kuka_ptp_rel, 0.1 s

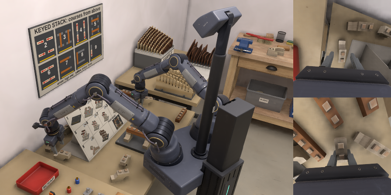R joints -8 69 -5 60 -19 54 19, 619 -129 28, 0 0 -100, -4 -100 0, 29. L joints 30 42 -19 74 12 54 -17, 467 518 90, 12 -18 -98, 54 -82 21, 54. Torso joints 534. Base. Camera -668 946 1105, 64 -57 -52, -63 -77 6

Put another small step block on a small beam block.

R: PTP_REL {A1 -0.11, A2 -0.35, A3 0.01, A4 0.14, A5 0.03, A6 0.23, A7 0.01}
R: GRIP(0.0)
